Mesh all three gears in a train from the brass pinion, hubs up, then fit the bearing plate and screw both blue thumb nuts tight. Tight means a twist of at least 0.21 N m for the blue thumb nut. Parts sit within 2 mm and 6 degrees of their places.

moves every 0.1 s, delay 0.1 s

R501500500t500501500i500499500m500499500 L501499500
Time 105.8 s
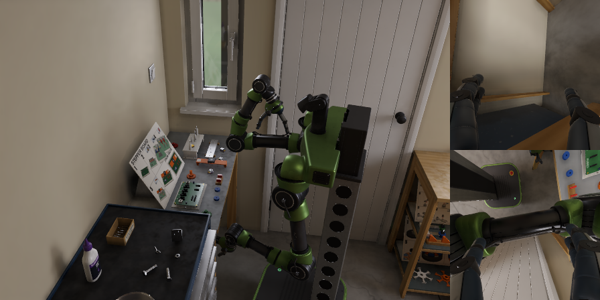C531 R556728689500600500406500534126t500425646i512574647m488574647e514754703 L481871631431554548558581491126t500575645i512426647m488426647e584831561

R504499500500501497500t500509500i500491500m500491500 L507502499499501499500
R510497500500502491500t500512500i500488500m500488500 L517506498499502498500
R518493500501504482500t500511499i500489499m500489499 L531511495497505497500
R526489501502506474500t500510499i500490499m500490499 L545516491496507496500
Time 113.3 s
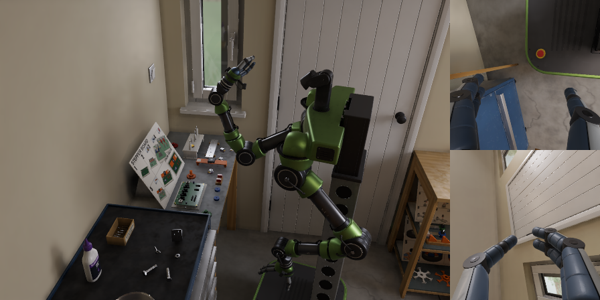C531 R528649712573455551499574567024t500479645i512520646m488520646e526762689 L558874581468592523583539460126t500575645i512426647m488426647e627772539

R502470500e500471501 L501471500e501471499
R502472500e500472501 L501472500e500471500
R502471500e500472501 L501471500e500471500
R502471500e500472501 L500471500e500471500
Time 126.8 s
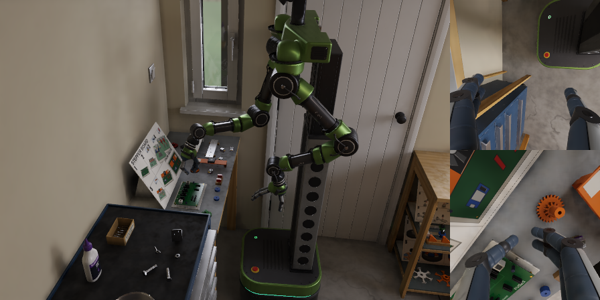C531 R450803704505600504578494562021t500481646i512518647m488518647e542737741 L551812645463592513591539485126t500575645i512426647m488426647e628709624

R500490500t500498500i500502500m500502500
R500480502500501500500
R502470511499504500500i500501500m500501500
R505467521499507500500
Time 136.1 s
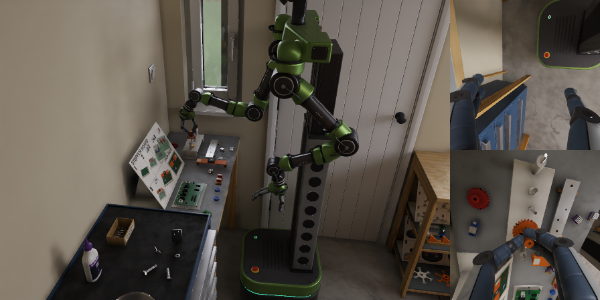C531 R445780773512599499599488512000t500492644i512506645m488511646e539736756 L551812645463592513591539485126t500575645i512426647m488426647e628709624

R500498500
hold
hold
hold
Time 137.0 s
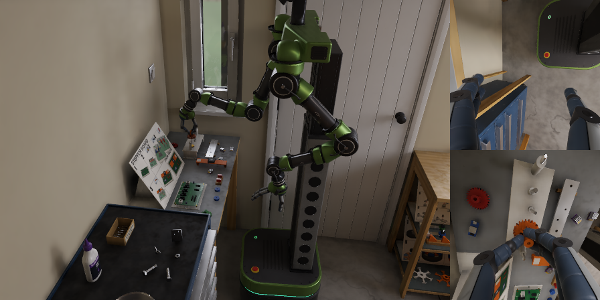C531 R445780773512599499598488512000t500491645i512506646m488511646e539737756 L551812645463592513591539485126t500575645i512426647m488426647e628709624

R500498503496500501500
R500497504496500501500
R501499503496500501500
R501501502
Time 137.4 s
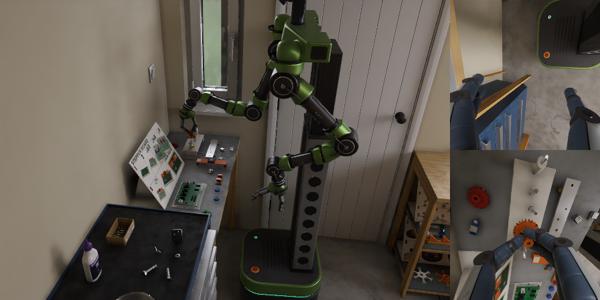C531 R445779774512599495599489513000t500491645i512506646m488511646e538736757 L551812645463592513591539485126t500575645i512426647m488426647e628709624

R501504501499500500500
R501505500
R501505500
R501506499
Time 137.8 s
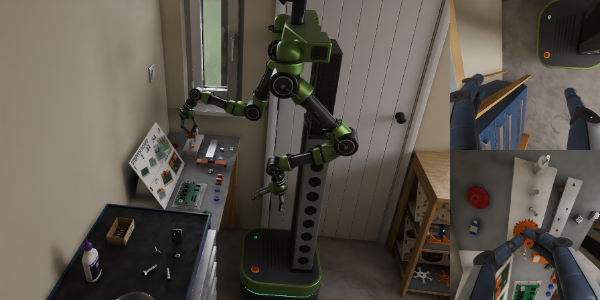C531 R445780774512599493599489513000t500491645i512506646m488511646e538736758 L551812645463592513591539485126t500575645i512426647m488426647e628709624

R501506499
R501507499
R501507499
R501507499
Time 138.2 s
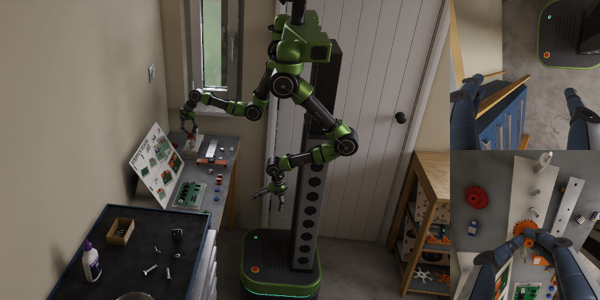C531 R445783774512599493599489513000t500491645i512506646m488511646e539736757 L551812645463592513591539485126t500575645i512426647m488426647e628709624

R501506500
R501506500
R501506501
R501507501
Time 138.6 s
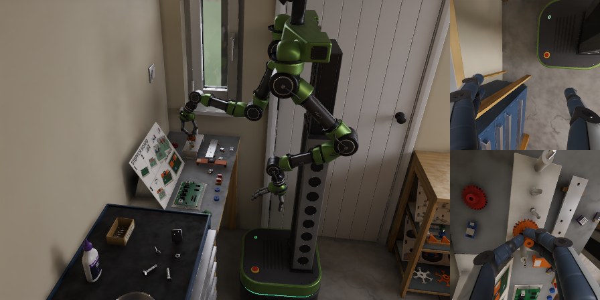C531 R445785774512599493599489513000t500491645i512506646m488511646e539736757 L551812645463592513591539485126t500575645i512426647m488426647e628709624

R501507501
R501507500
R502507500
R502507500
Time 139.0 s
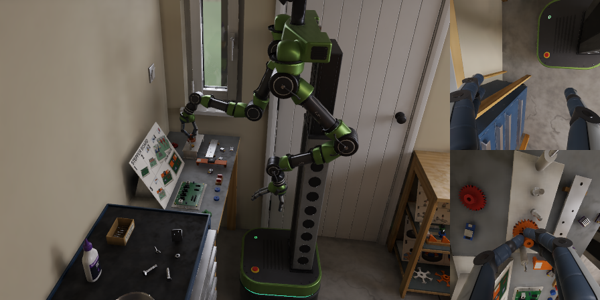C531 R445787774512599493599489513000t500491645i512506646m488511646e539737757 L551812645463592513591539485126t500575645i512426647m488426647e628709624

R502507501
R501507501
R501506501
R501506500
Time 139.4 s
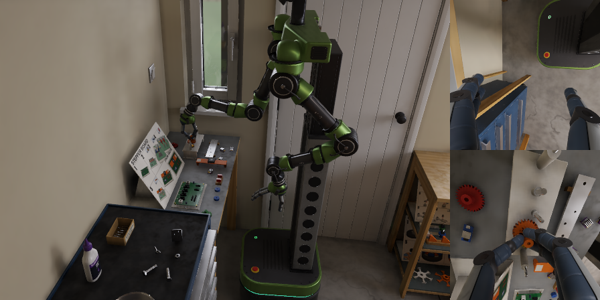C531 R445789774512599493599489513000t500491645i512506646m488511646e539737757 L551812645463592513591539485126t500575645i512426647m488426647e628709624

R501506500
R501507499
R500500500t500508496i500500499m500488495
hold
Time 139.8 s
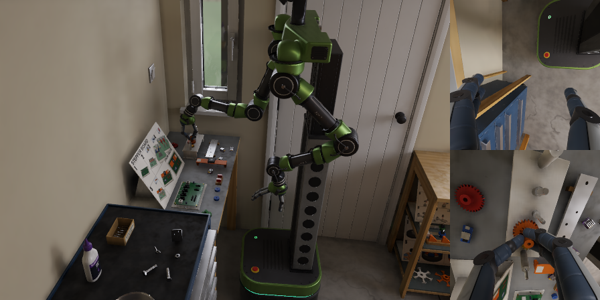C531 R445790774511599493599490513000t500491645i512506645m488511646e539737757 L551812645463592513591539485126t500575645i512426647m488426647e628709624

hold
R501500501
hold
hold
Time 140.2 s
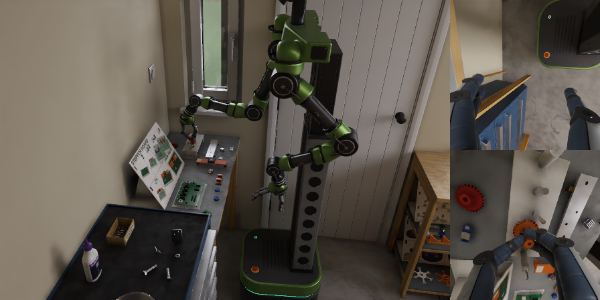C531 R445790774512599493599489513000t500492644i512506645m488511646e539737757 L551812645463592513591539485126t500575645i512426647m488426647e628709624

hold
R501500500500498500500
R501500500500496500500
R501501500500494500500
R501501500500493500500
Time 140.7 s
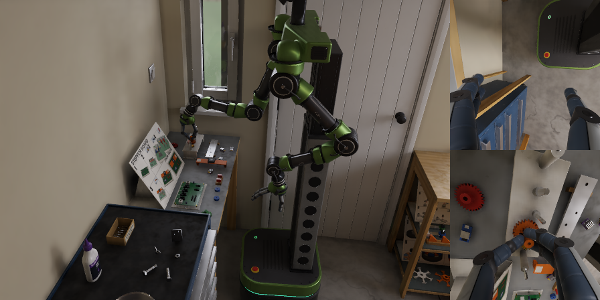C531 R445790774512599494598489515000t500491644i512506645m488511646e539737757 L551812645463592513591539485126t500575645i512426647m488426647e628709624

R501502500500493500500
R501502501500493500500
R501502501500493500500
R501503501500494500500t500507497i500500501
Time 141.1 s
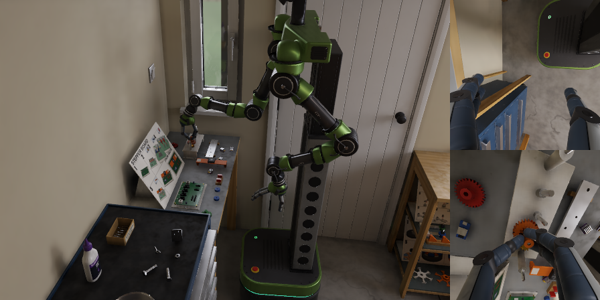C531 R445790774512599495597489523000t500491644i512506645m488511646e539736758 L551812645463592513591539485126t500575645i512426647m488426647e628709624

R501504501
R501505502
R501505502500499500500
R501504502
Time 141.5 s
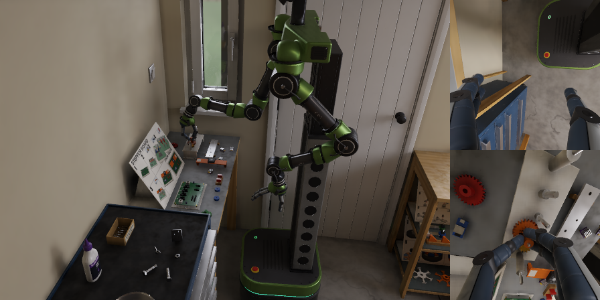C531 R445792774513599495596489527000t500491644i512506645m488511646e538736758 L551812645463592513591539485126t500575645i512426647m488426647e628709624

R501503502
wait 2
Rt500505498m500492496
Rt500501499m500498499
R501501501t500499500i500501500m500501500
R501499501t500498500i500503500m500502500
R500490501t500497500i500505500m500503500
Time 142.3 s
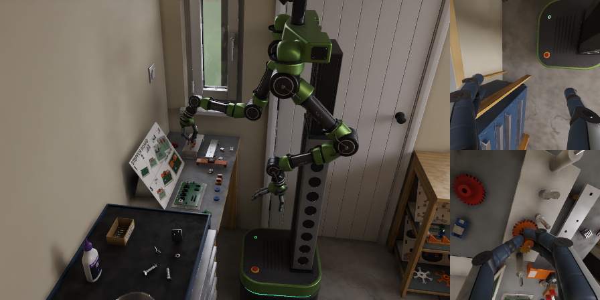C531 R445792774513599495596489527002t500490644i512506645m488511646e538736758 L551812645463592513591539485126t500575645i512426647m488426647e628709624

R500479499500499501500t500495500i500509501m500505500
R502467489500498501500t500492500i500512501m500507500
R505461475500495501500t500494501i500509501m500507500
R508469456500492500500i500505501m500502500
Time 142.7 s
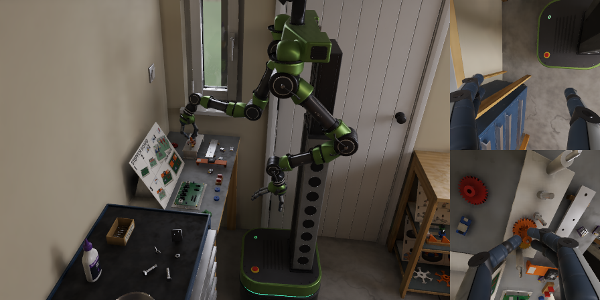C531 R445787774512599495595490528014t500484645i512514646m488517646e538736758 L551812646463592513591539485126t500575645i512426647m488426647e628709624

R511482440501489500500
R513494431501488500500m500498500
R515501429501487501500
R517505428500487501500
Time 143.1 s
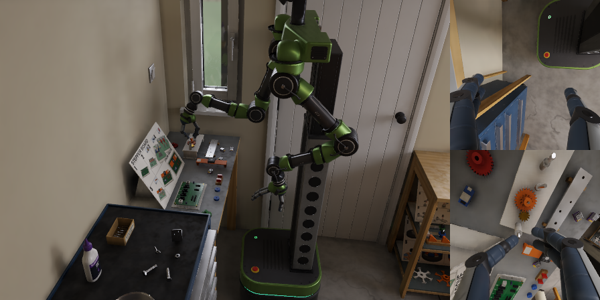C531 R449780754512599498591490539021t500481645i512519647m488519646e543738752 L551812645463592513591539485126t500575645i512426647m488426647e628709624

R517507428500486501500
R517508428500486501500
R516508429500486501500
R515507429500487501500
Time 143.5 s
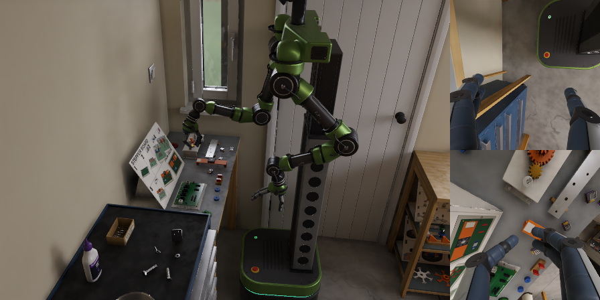C531 R453782734511599501585490551021t500481645i512519647m488519646e547739748 L551812645463592513591539485126t500575645i512426647m488426647e628709624

R514506429500487501500
R515506429499487501500
R516506429499486502500
R516506430499486501500
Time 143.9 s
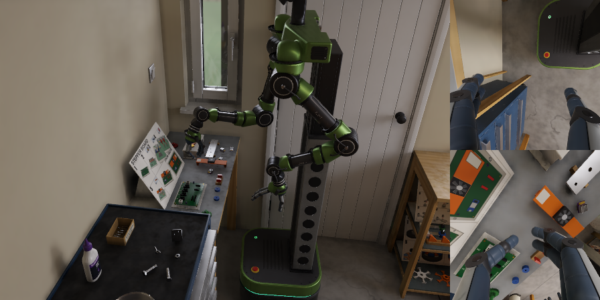C531 R458784711510599503577491563021t500481645i512519647m488519646e548739744 L551812645463592513591539485126t500575645i512426647m488426647e628709624

R514505430500486502500
R513506428500486501500
R513507427500486501500
R513507428499487501500
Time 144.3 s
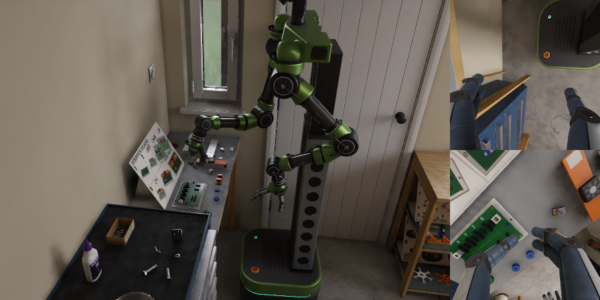C531 R463786689508600505566491574021t500481645i512519647m488519646e546738739 L551812645463592513591539485126t500575645i512426647m488426647e628709624

R514507430499487501500
R514507431499487501500
R514508430499486502500
R514508430499486502500
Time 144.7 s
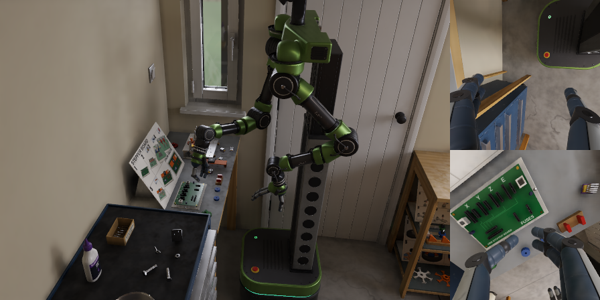C531 R467789666506600506555492583021t500481645i512519647m488519646e542735730 L551812645463592513591539485126t500575645i512426647m488426647e628709624

R514508430499486502500
R514506433499487501500
R513505438499488501500
R512504449499490501500
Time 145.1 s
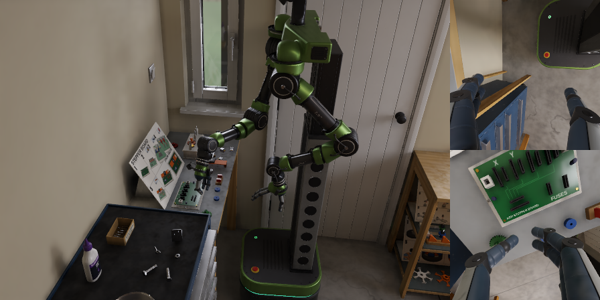C531 R471792643503600507541493591021t500481645i512519647m488519646e537730718 L551812645463592513591539485126t500575645i512426647m488426647e628709624

R510503460499493501500
R507502475499495501500
R504501486
hold
